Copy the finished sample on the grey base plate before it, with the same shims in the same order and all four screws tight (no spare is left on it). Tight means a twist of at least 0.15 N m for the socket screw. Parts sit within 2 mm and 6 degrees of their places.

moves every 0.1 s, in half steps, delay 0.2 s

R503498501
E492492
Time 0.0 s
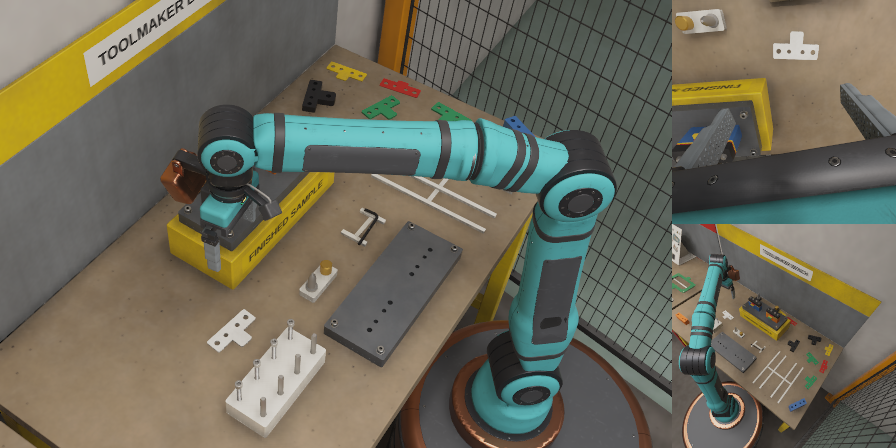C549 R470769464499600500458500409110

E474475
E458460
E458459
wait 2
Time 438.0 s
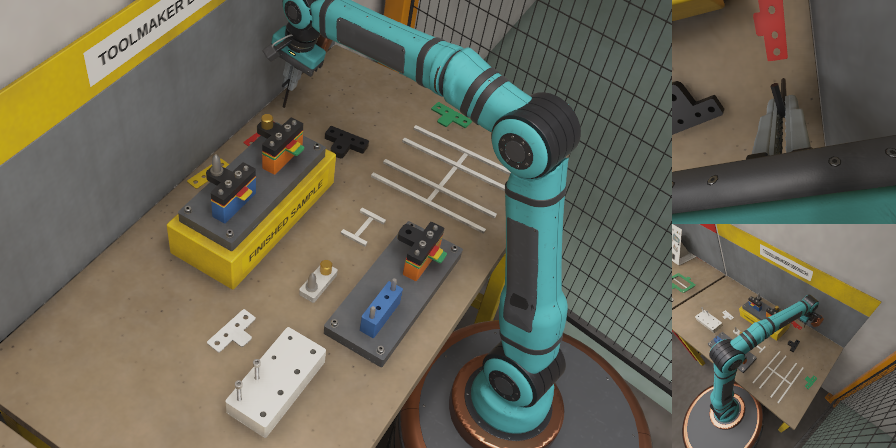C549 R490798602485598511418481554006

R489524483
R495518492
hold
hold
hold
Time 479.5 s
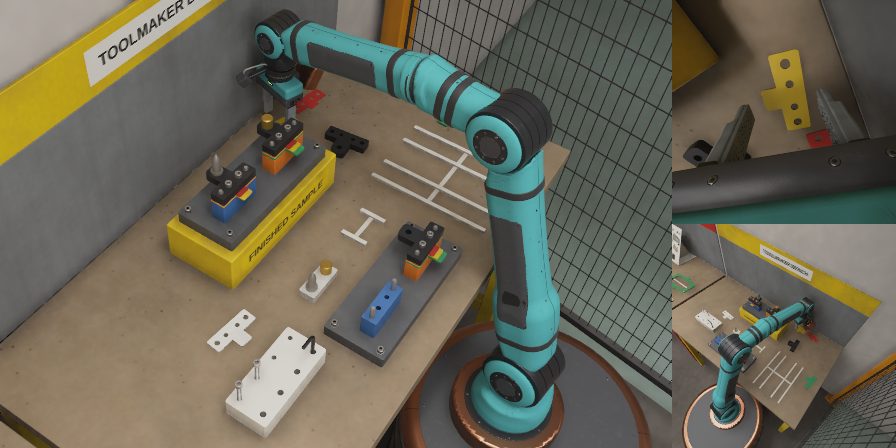C549 R485817596500600501436499577066

R509514502
R512520502
R512524502
R508522499
R506514499
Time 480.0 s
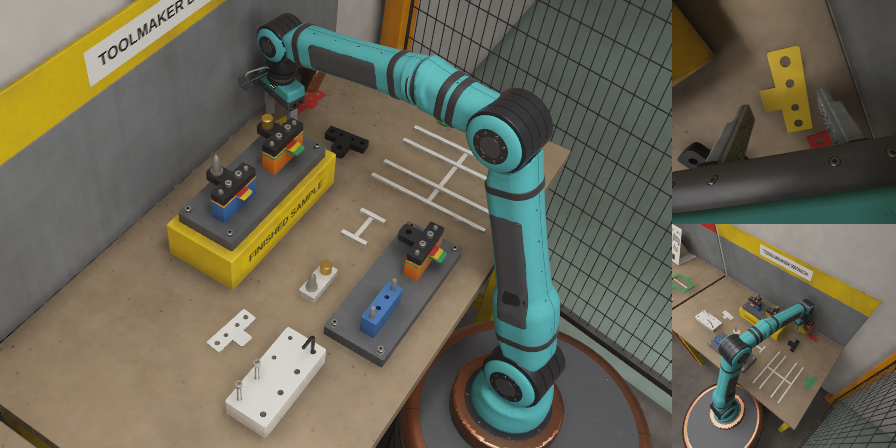C549 R487820596500600501436499577066

R504506498
R503502497
hold
hold
hold
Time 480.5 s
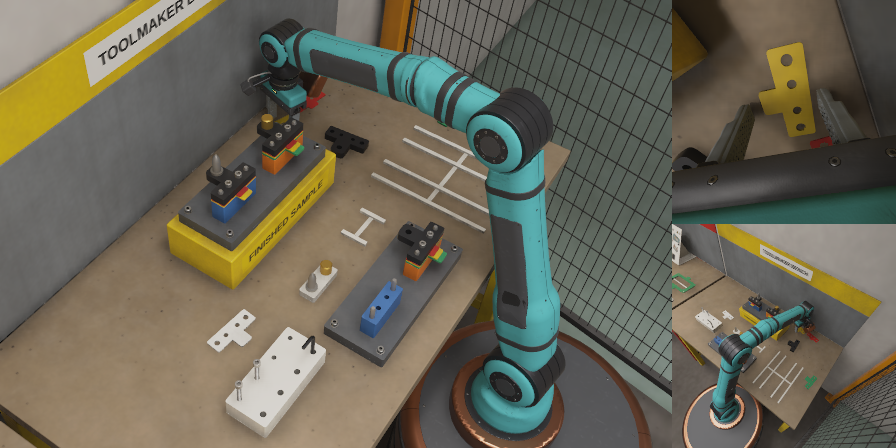C549 R487823597500600501436499577066

hold
R496498499
R493498499
R493500499
R496500499
R498502499
R500502497
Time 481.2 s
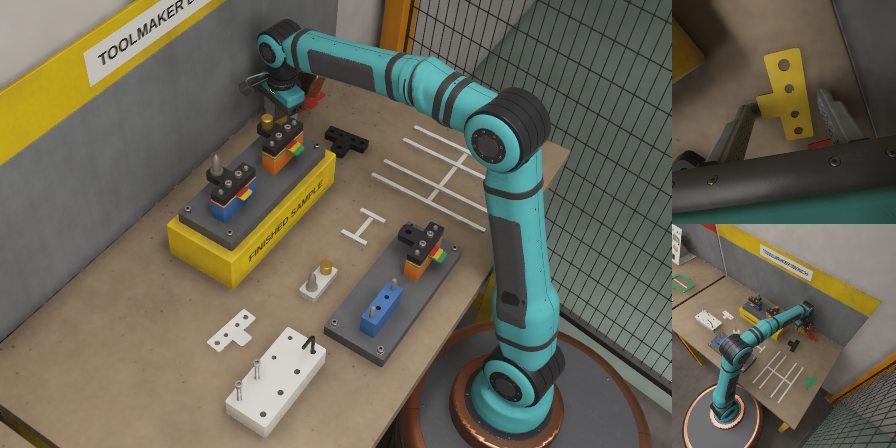C549 R486824597500600501436500577066

R501502498
R501502498
R501504498
R501506498
R501506498
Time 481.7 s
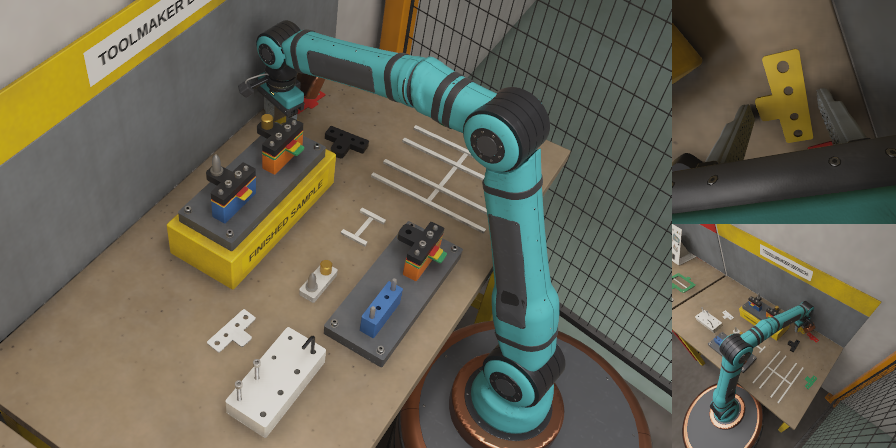C549 R486825597500600501436499577066

R501498498
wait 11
R501498498500500500460
R501498498500500500460
R501498498500500500460
R500500497500500500490
R500498497500500500490
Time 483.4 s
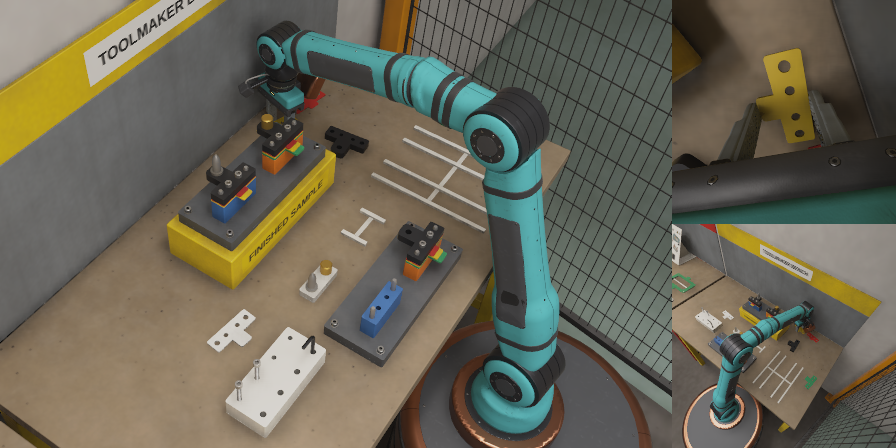C549 R486825597500600501436500577050

R500498497502500501490
hold
hold
R501498498500500500500
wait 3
R501486496
R502474494
R508462494
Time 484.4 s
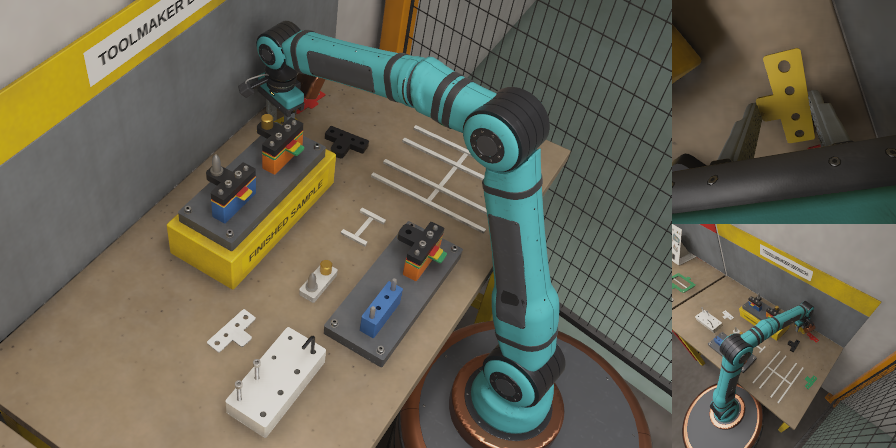C549 R486825597500600501436500577050

R513460490
R513466490
R511474491
hold
hold
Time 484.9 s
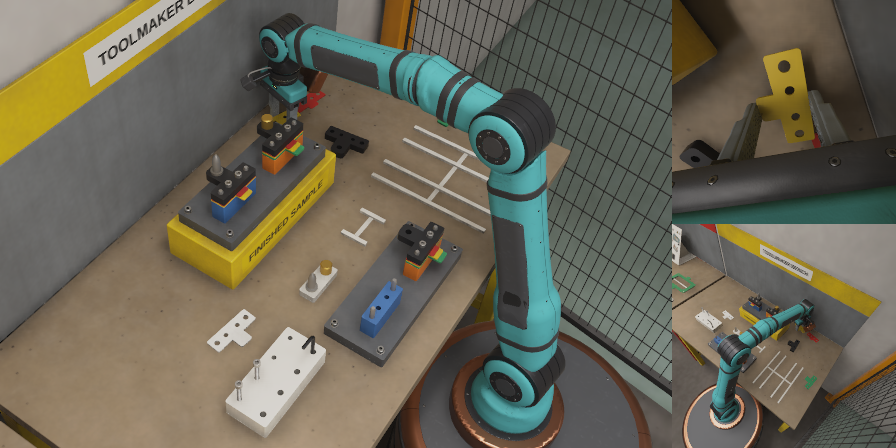C549 R488819596500600501436499577050

hold
R511490496
R524482494
R539470491
R554462488
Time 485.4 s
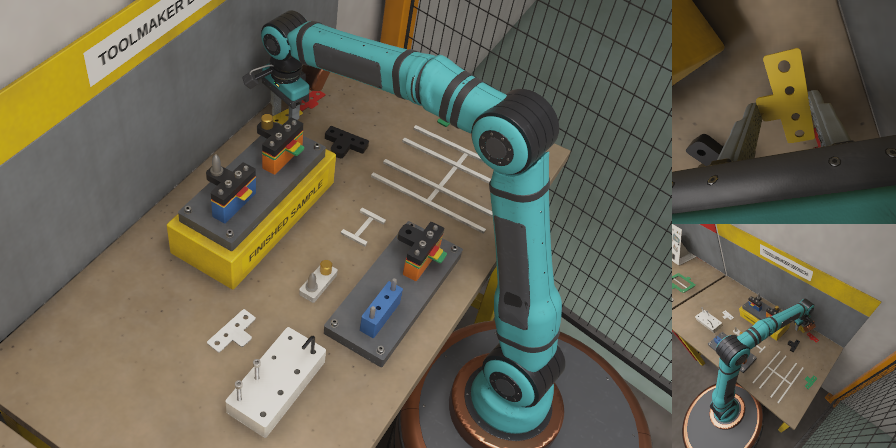C549 R489817595500600501436500577050

R573456488
R589454483
R600452471500496500500
R602454455501492498500
R600460440501490498500
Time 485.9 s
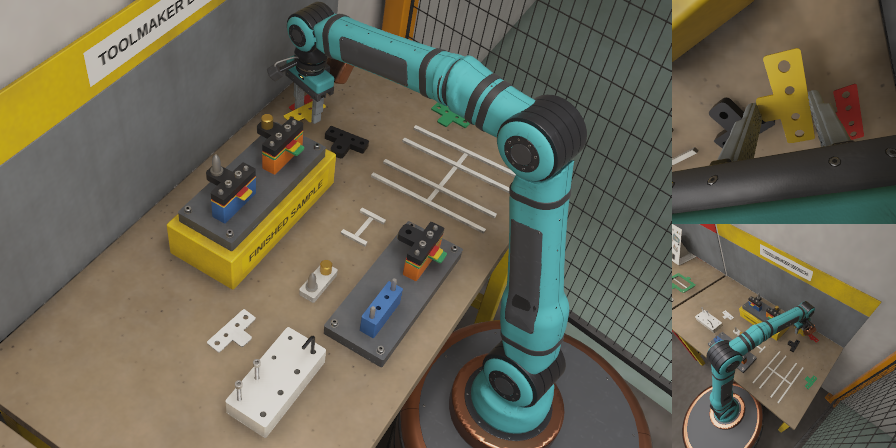C549 R504809593500600501436499577050

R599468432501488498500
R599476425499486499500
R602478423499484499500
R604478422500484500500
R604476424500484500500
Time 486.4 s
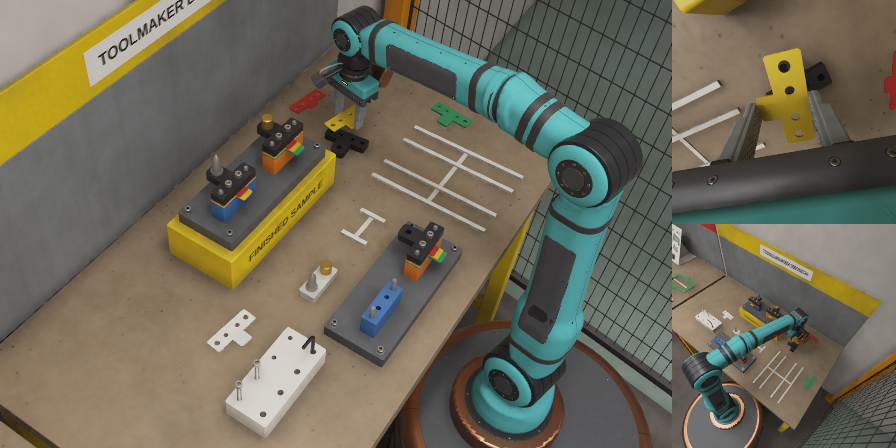C549 R526802580500600501429499571050

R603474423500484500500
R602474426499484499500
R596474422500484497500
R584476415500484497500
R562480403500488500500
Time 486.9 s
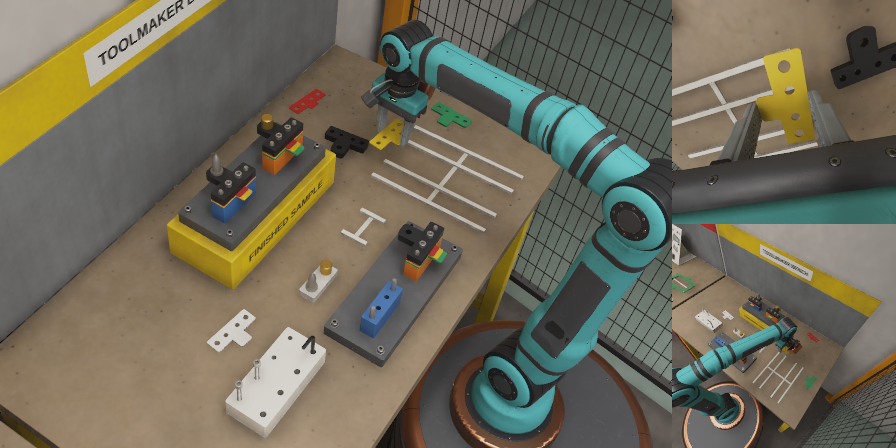C549 R549797563499600501421499561050

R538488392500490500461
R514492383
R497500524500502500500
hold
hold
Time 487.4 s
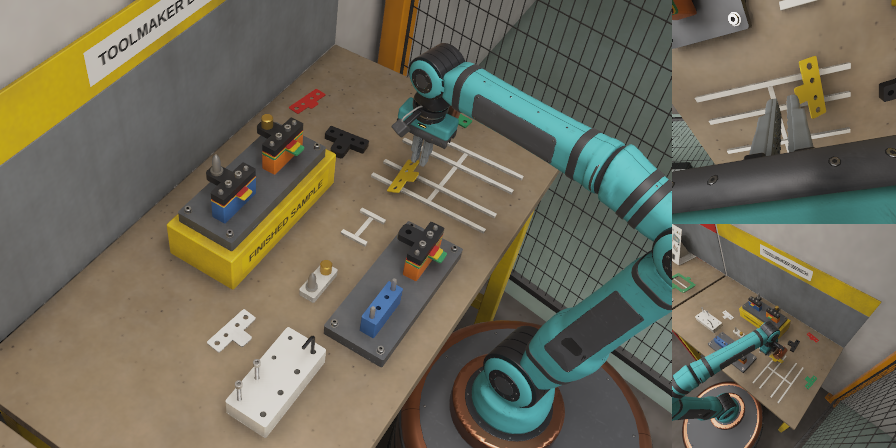C549 R559794541500600502416499555000

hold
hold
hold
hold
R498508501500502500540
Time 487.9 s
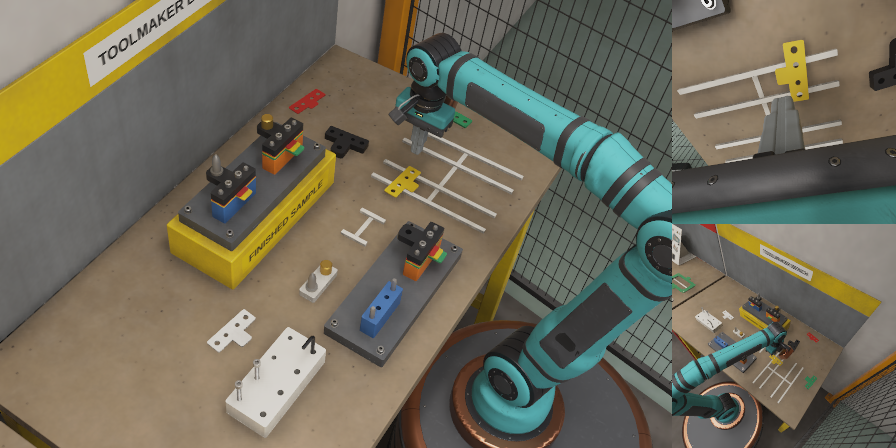C549 R558795551500600501418499557000

R499522503500502500540
R500540507500504500540
R501552509500506500537
R500560510500506500500
R498562511500506500500
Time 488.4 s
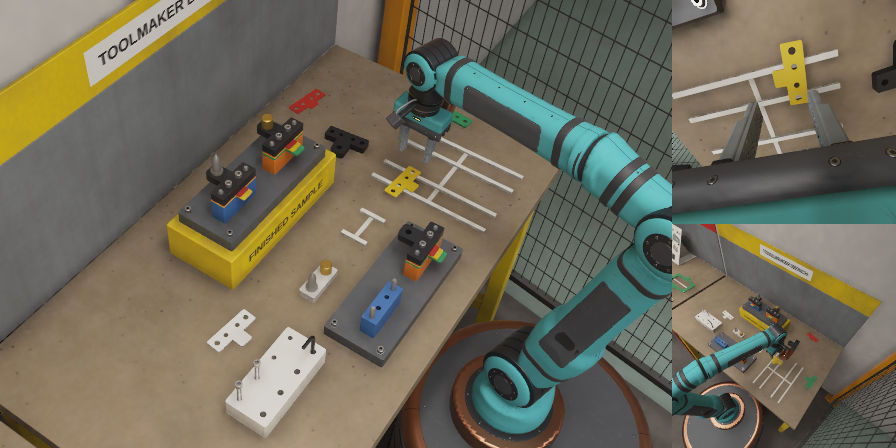C549 R558799552500600501418499558058

R499564508500506500500
R502562506
R502554503
R503544500
R503532500500502500500
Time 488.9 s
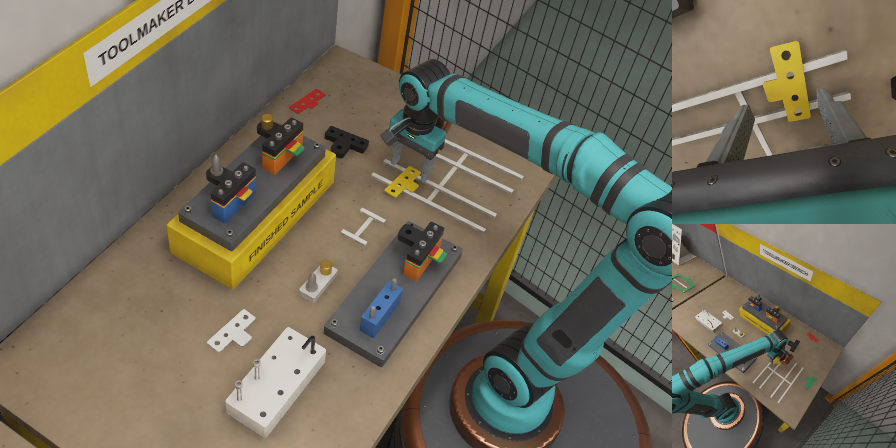C549 R557814554500600501421499561066

R503520500
hold
R502502499
hold
hold
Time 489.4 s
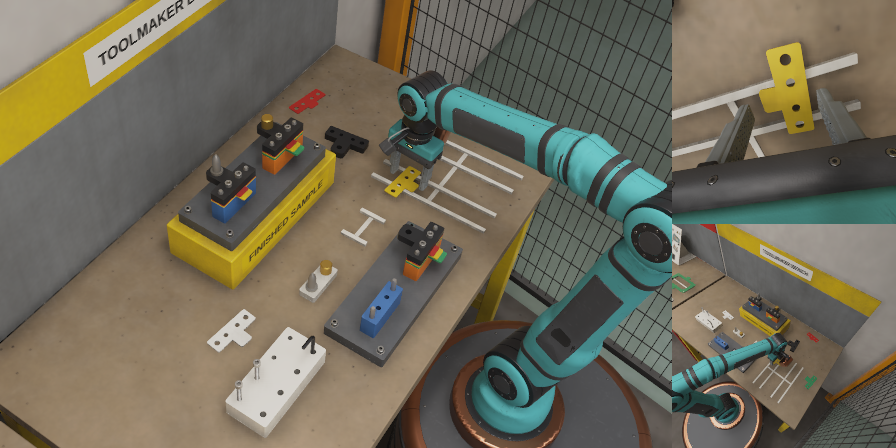C549 R558820555500600501422500562066

R501500502
R502502503
R502504506
R501504504
R502504503
R503506500
R503506500
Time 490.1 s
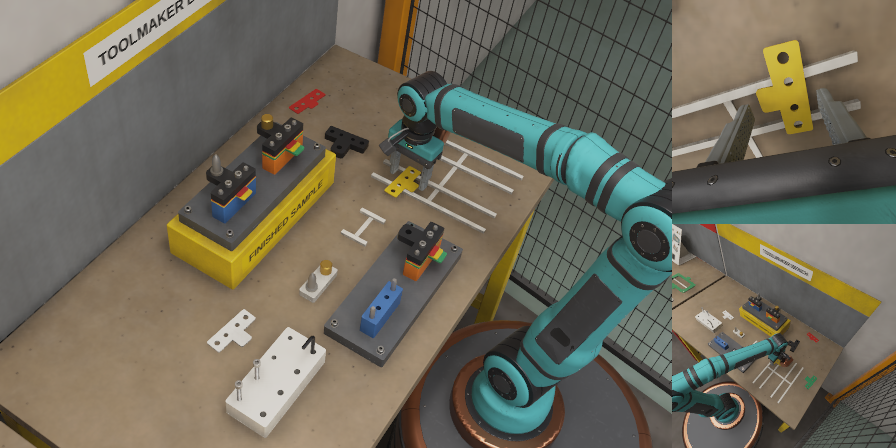C549 R558821556500600501421500562066

R500506500
R500506500
R502506499
R502506499
R502504499
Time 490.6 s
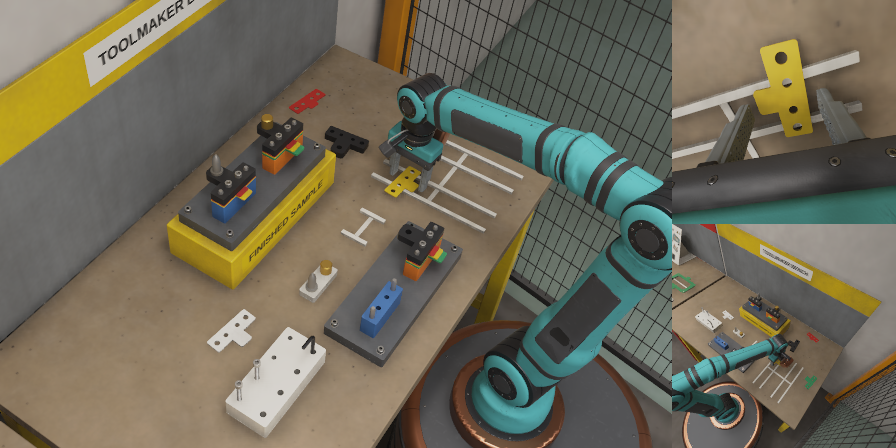C549 R558822556500600501421500562066

R499504498
R499506498
R502506499
hold
hold
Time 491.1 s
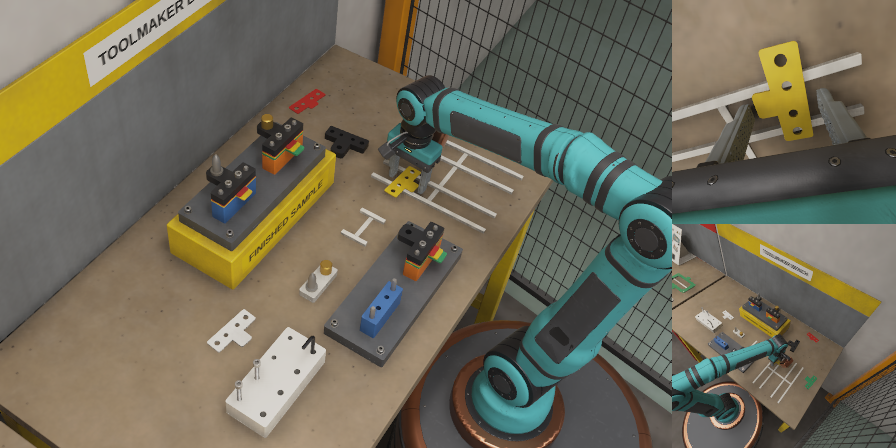C549 R557824556500600501421500562066

hold
R502498499500500500460
R502498499500500500460
R500498500500500500460
R500498500501500502490
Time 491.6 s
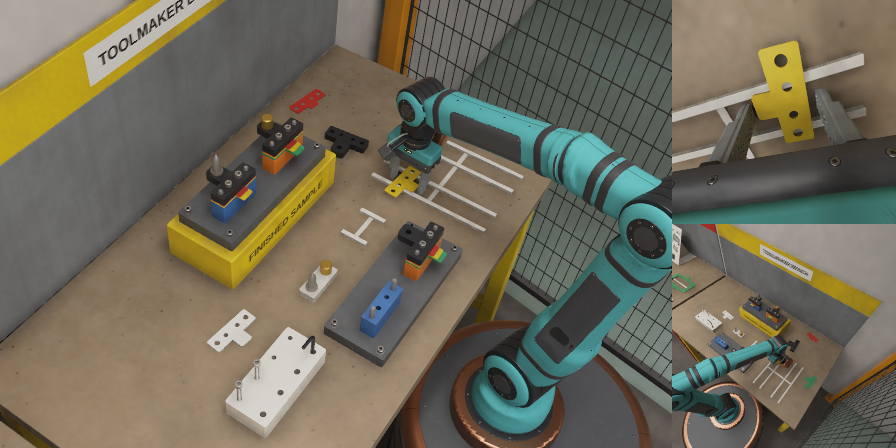C549 R558825556500600501422500562052

R500498497501500502490
R500498497500500500490
hold
hold
hold
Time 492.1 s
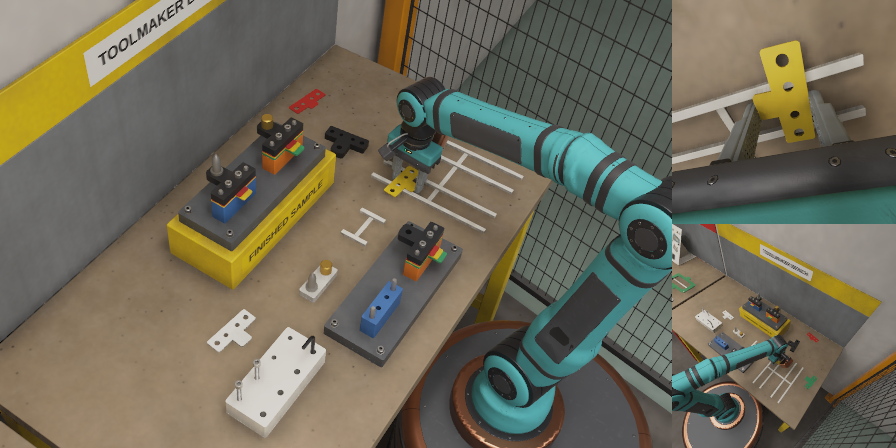C549 R557825556500600501421499562050

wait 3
R502490499
R502480499
R503470500
R503468500
R503472500
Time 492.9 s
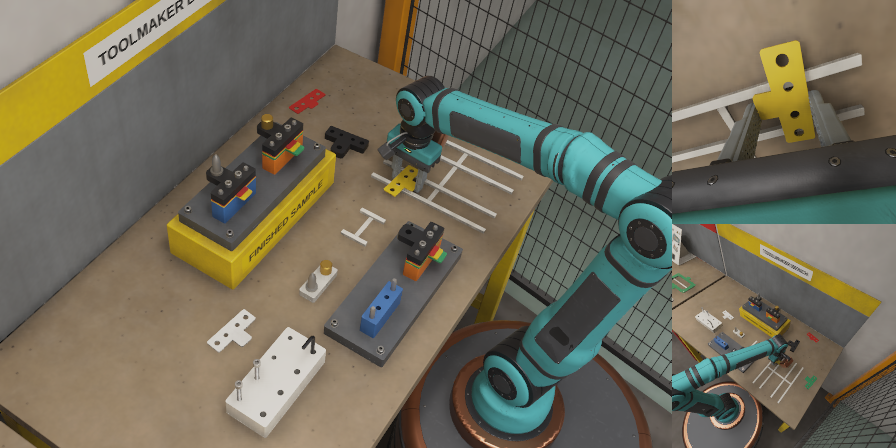C549 R557823556500600501421500562050

R502480499
R502488499
hold
hold
hold
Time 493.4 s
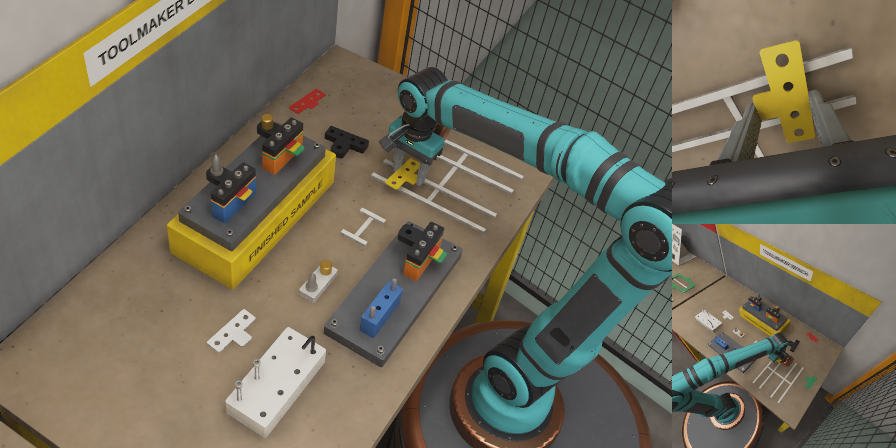C549 R558819556500600501421500562050

R500486497501498502500
R501472494
R500452490500496500500
R496436485500494500500
R495422481500492500500
R498416474500492500500
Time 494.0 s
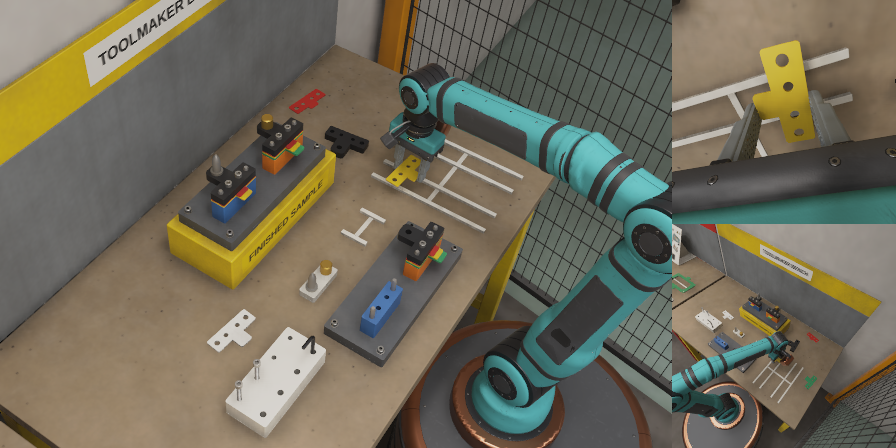C549 R557815555500600501421499561050

R498420457500492500500
R494430440500494500500
R489452425
R486474415
R483488410498498501500
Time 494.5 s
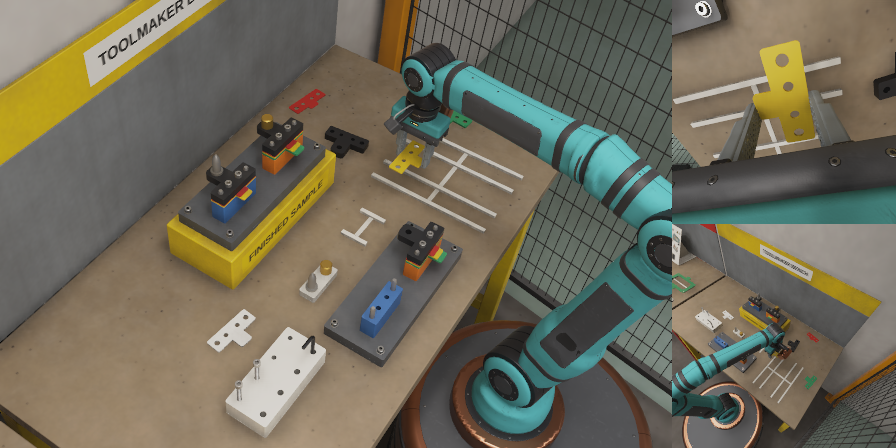C549 R556798548500600502417499556050

R483494407
R485498406
R487502405
R486504403
R484502403
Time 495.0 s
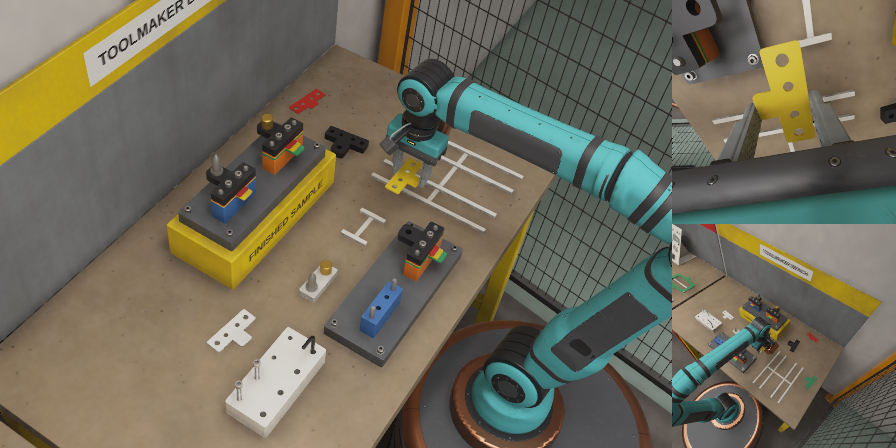C549 R553794529500600502417499555050

R485502405
R487500405
R486500406
R484500407
R484500407
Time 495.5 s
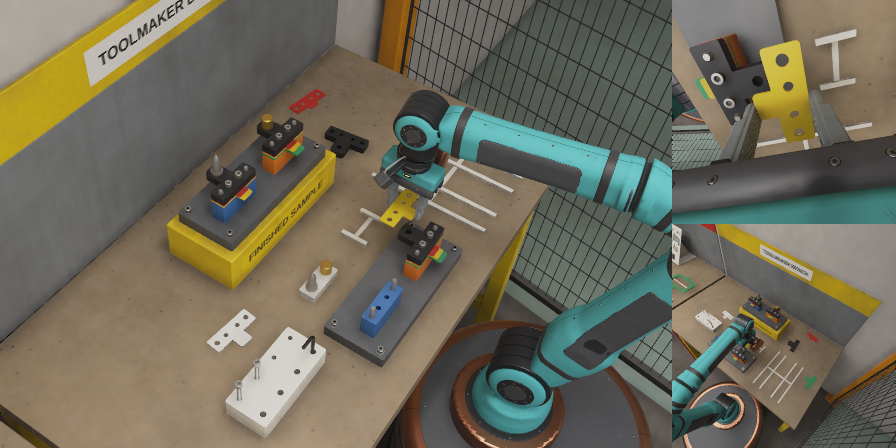C549 R549795508500600502417499555050

R484498407
R482498404
R480500405
R482500404
R483498406
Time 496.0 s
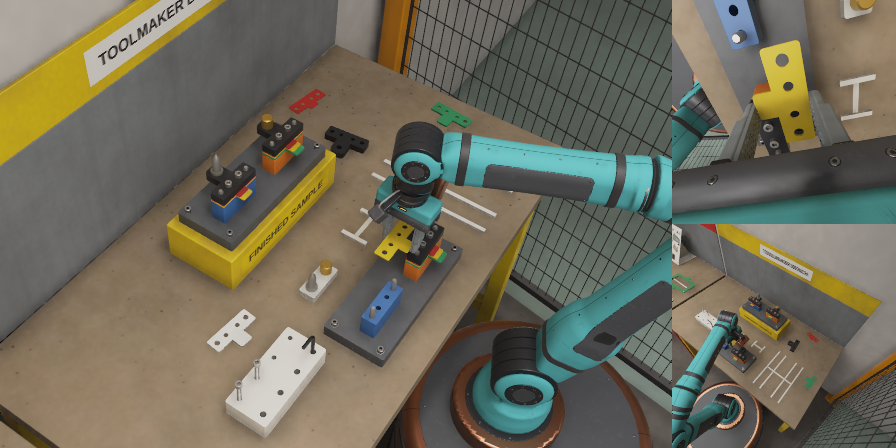C549 R546795487500600502417499555050

R485498412
R484502422
R486512442
R490520463
R496524483
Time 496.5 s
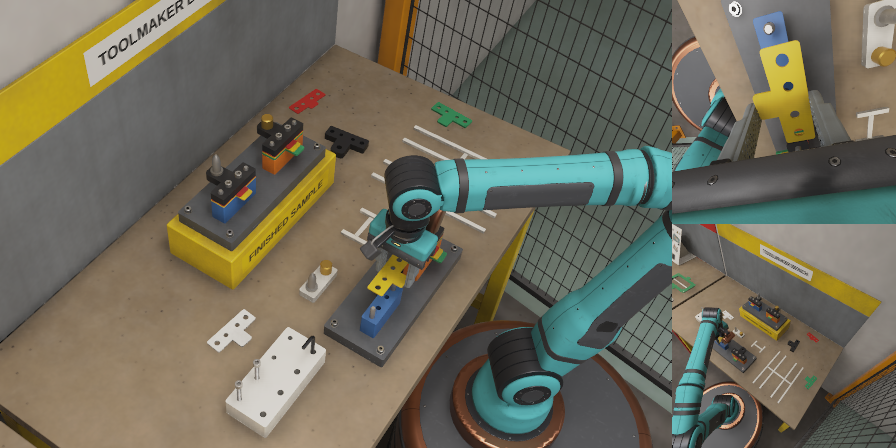C549 R542795468500600502417499555050

R500520493
hold
hold
hold
hold
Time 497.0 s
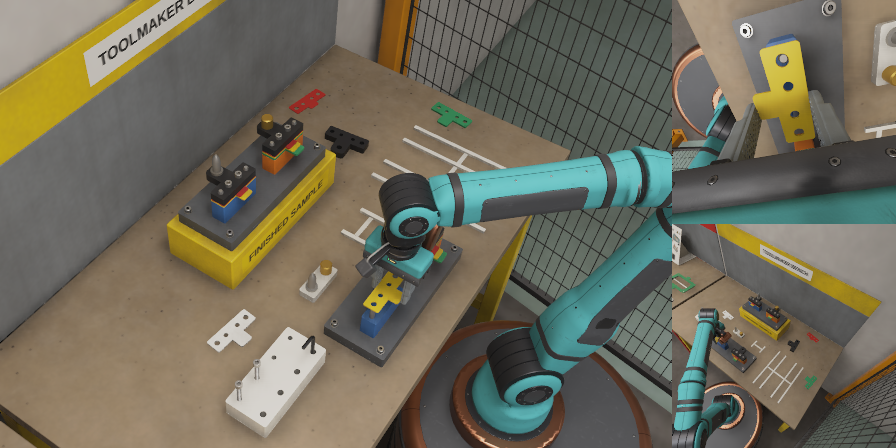C549 R540799463500600501417499555050

hold
hold
R503500501
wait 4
R501500502
R501504502
R501506502
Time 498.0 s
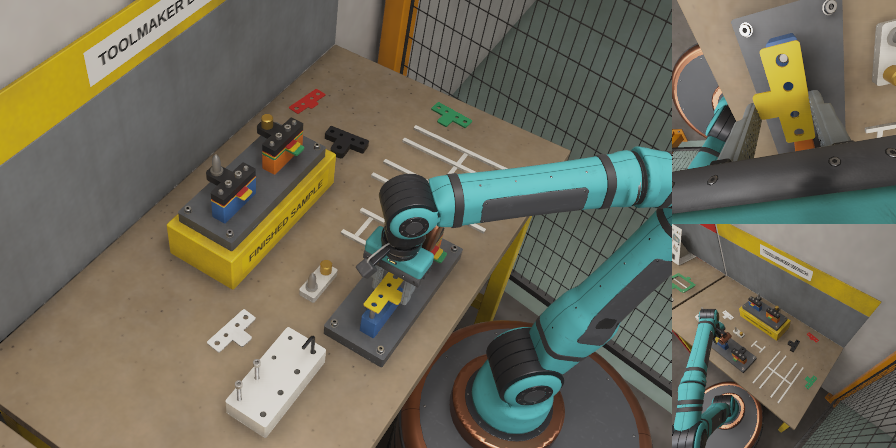C549 R541800463500600501417499555050

R500508500
R500506500
R500506500
R501506502
R501506502
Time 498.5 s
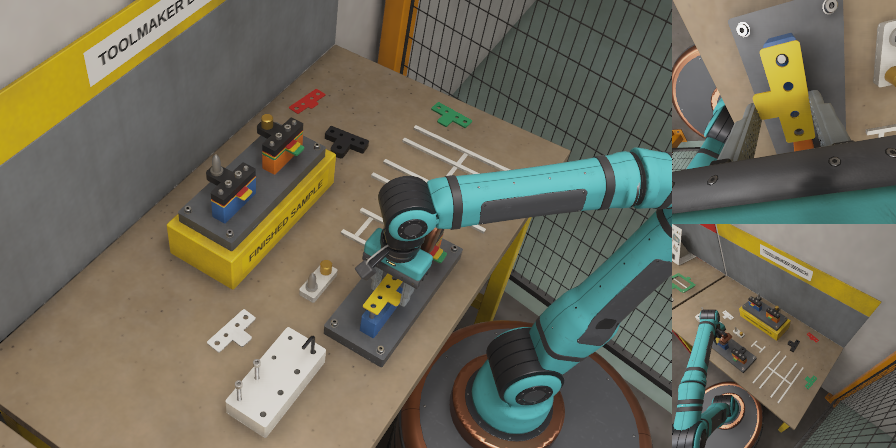C549 R540802464500600501417499555050

R502506499
R502504499
R502506499
R500506500
R502506499
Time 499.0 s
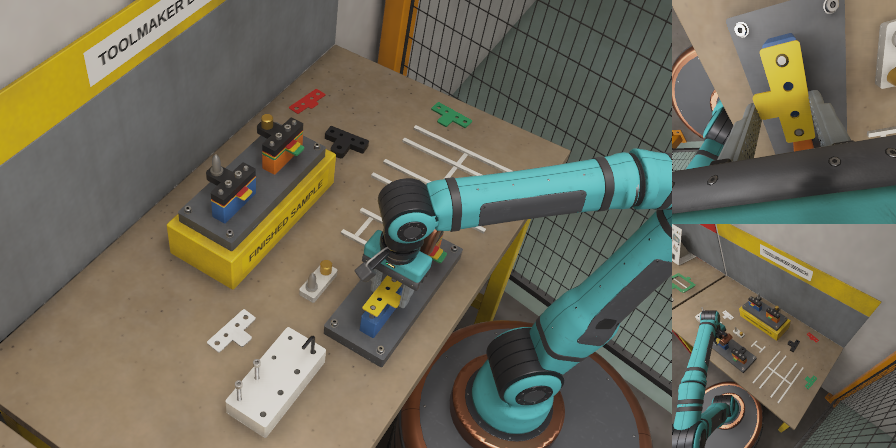C549 R540803464500600501417499555050

R502506499
R502506499
R500506500
R500506500
R500506500
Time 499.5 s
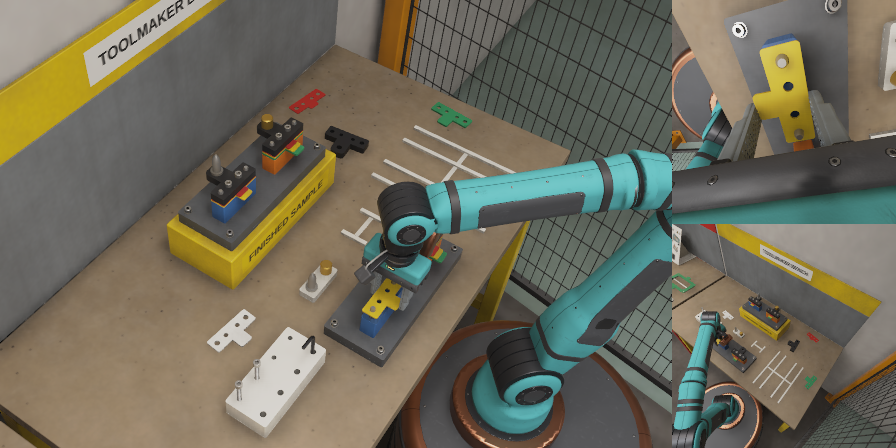C549 R540805464500600501417499555050

R502506499
R503506501
R500506500
R500504500
hold
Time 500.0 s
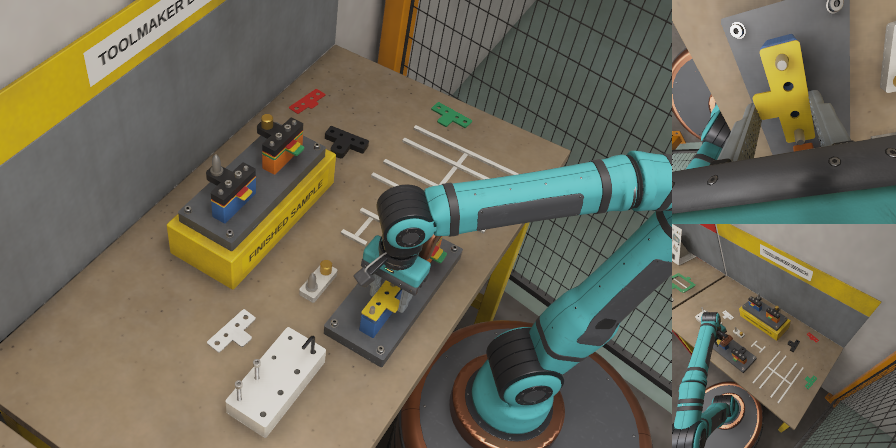C549 R540807464500600501417499555050

hold
R502500499
hold
hold
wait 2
R502500499
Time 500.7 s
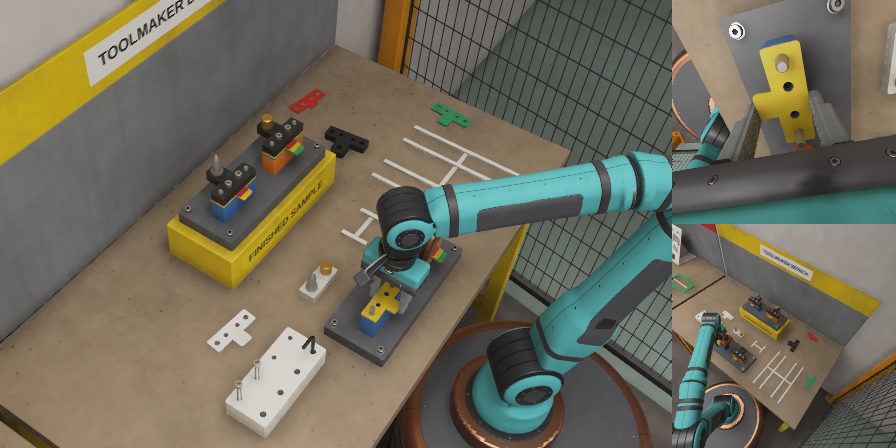C549 R540808464500600501417499555050

R502502499
R503504501
R503504501
hold
hold
hold
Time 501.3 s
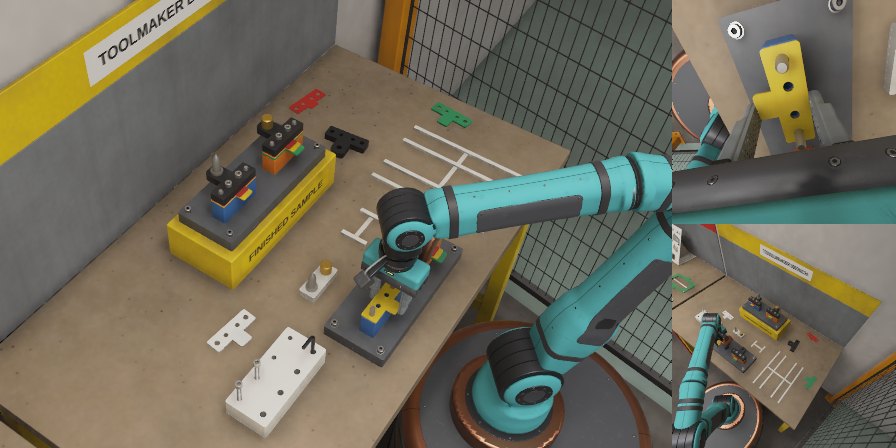C549 R540809464500600501417499555050

R501500502500500500515
R500500500500500500510
hold
R502498499
R502496499
R503486501
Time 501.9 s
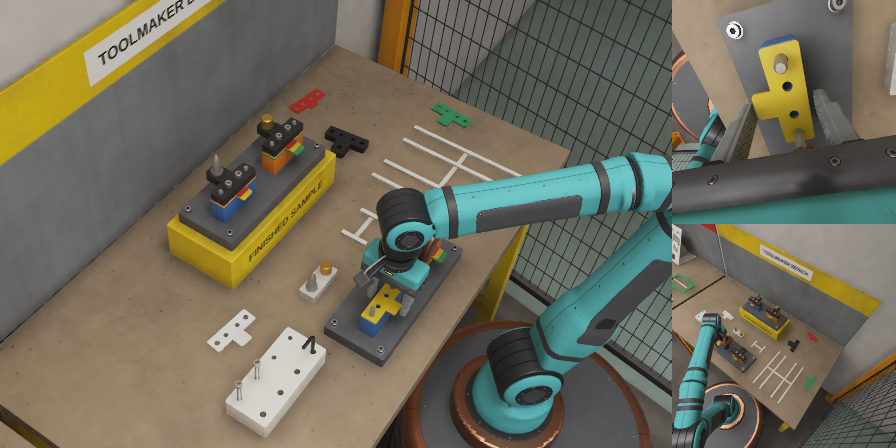C549 R540809464500600501417499555060

R503476501
R503456501
R503444505
R507440529
R514448558
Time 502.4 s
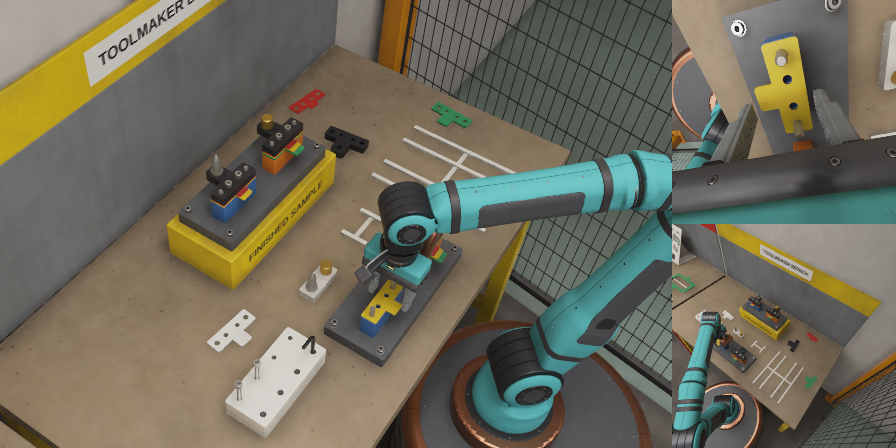C549 R541804464500600501417499555060

R521466589
R526482608
R529492620
R530494624
R528496625
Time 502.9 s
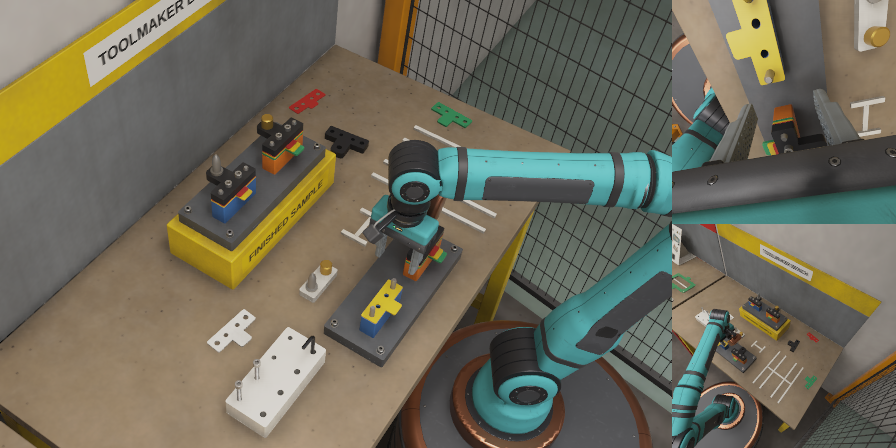C549 R544795481500600500417500555060

R526496627
R526496627
R529496627
R535498628
R537502629
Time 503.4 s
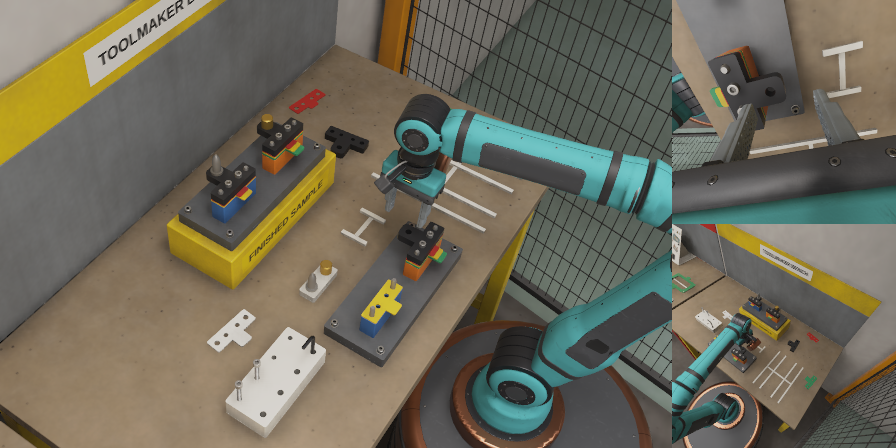C549 R550795508499600500417500555060

R537504632
R533504634
R530502636
R523502640
R508504639503502498500
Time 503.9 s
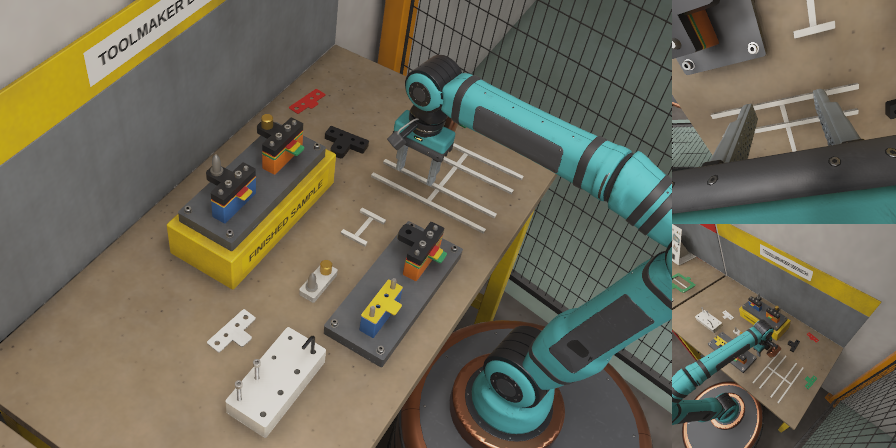C549 R557795537499600500417499555060

R483508634503504498500
R457510623502506499500
R435512611502506499500
R422514605503506501500
R413518603503506500500
